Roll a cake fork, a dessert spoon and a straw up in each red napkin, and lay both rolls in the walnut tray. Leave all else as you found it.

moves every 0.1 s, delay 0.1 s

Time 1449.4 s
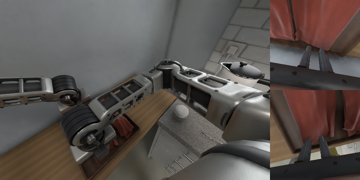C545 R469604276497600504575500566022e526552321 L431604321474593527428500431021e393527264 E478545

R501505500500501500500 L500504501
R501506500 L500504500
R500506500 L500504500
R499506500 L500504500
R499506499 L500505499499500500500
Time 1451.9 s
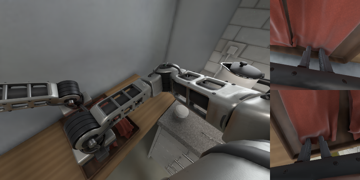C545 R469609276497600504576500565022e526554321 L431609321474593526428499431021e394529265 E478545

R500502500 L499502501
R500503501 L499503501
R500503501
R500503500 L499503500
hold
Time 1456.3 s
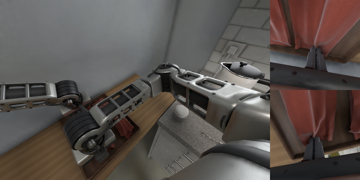C545 R468609276497600503576500565002e525554321 L430609321474593526428500431002e393529264 E478545

R498496498 L498496498
R499496498 L499496498
R499497498 L500497498
R499498498 L500498499
L499499499
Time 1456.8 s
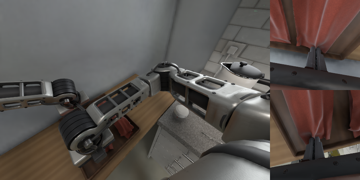C545 R468607275497600503576500565002e524553320 L430607320474593526428500431002e392528263 E478545

hold
L500500500
hold
hold
hold
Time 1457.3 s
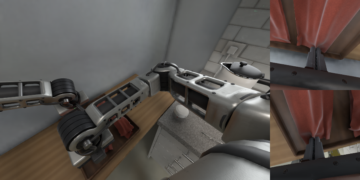C545 R468607275497600503576500565002e524553320 L429606320474593526428500431002e392528263 E478545

R499499499500500501500 L499499499500500501500
R499498499 L499498498500500502500
R499496499499500502500 L499496498499500502500
R499495499498500503500 L498494498498500502500
R499495498497500503500 L498494497498500503500
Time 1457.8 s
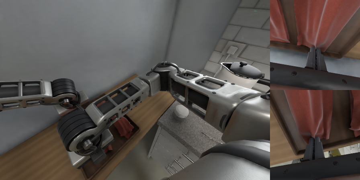C545 R467605274494600502576503565002e525553321 L429605319472593525428497431002e392526263 E478545

R499495498497500503500 L498495497497500503500
R498495498497500503500 L498495497497500503500
R498496499497499503500 L499495498497500503500
R499497499497499502500 L499496498497500503500
R500497499497500502500 L498497499497500503500
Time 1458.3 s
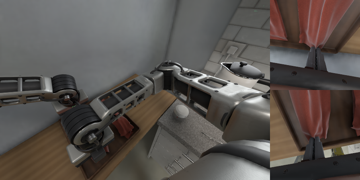C545 R466603274489599497575510565002e528553322 L428602318467592521428490431002e394524265 E478545

R500498499498501502500 L498498499
R500499499 L499499499499500501500
R500500499499500501500 L500500499
hold
hold
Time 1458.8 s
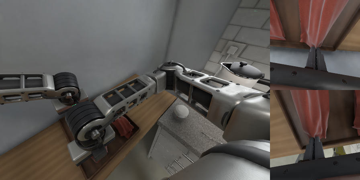C545 R466602273486599494575514564002e530554322 L427601317465592518429486431002e395524265 E478545

hold
R500499500499500501500 L500499500499500501500
R499498500498500502500 L499498499497500502500
R499497500496500503500 L499496499496500504500
R498496499495500504500 L498495498495500505500
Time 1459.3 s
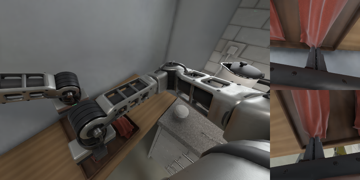C545 R466601273484598492575517564002e532554322 L427601317463591516429483432002e396523266 E478545

R499496499494500506500 L498494498494500506500
R499495498493500507500 L498494498493500506500
R499496498493500507500 L499495499493500507500
R499496499494500506500 L499496499493500507500
R499497499494500506500 L499496499494500506500
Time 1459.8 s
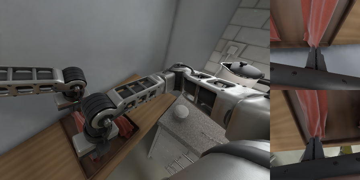C545 R465599273473594480572533561002e540557323 L426598316452588505432467435002e402522271 E478545

R500497499494500505500 L499496499494500506500
R500498499496500504500 L499497499496500505500
R500499499497499503500 L499499499497500503500
hold
hold
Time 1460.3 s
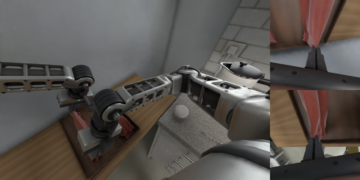C545 R465598272467590473569543558002e546559323 L426597315445584498435456438002e405522274 E478545

hold
hold
hold
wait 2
R500499500
R500498500499500501500 L500499500499500501500
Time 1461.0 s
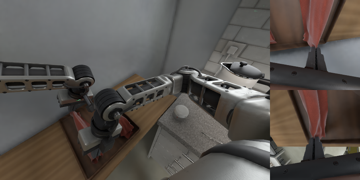C545 R465598272467590473569543558002e545559323 L426597315445584498435456438002e405522274 E478545

R500497499498501502500 L500498500
R501496499498501502500 L500497500498500502500
R500495500498500503500 L499496500498500503500
R500495500497500503500 L498496500498500503500
R500495500497500503500 L499496500498500502500
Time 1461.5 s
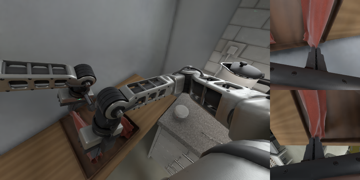C545 R465596272463588470567548556002e549559323 L426595315443582495436452440002e407521275 E478545

R499495499497500503500 L500496500498500502500
R500496499497500502500 L500496499498500502500
R500497499498500502500 L500497499498500502500
R500497499499500502500 L499498500
R500497500499500501500 L499498500499500501500
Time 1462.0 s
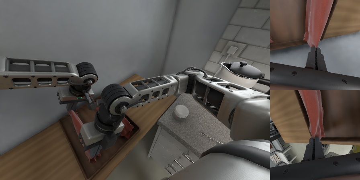C545 R465594272459585466565553554002e551560322 L426593315440580492438448441002e409521276 E478545

hold
R500500500
hold
hold
hold
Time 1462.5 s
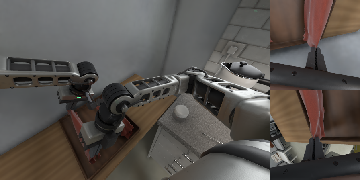C545 R465593272459584465565554554002e551560322 L425593315440579492438447442002e409521276 E478545

R501501500 L501501500
R501501501 L501502501
R502502502 L501502501
R502503503 L502503502
R503504503499500501500 L503504503
R503504504 L503504503
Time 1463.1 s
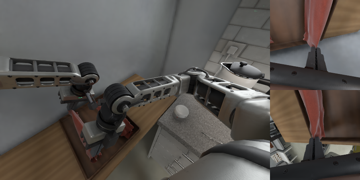C545 R466595273459584465565554554002e554561322 L426594316440579492438447442002e410522277 E478545

R504504505499500501500 L503504504
R504504505 L503504505
R505504505499500501500 L503504504
R505504504 L504504504
R504504504499500501500 L504504504
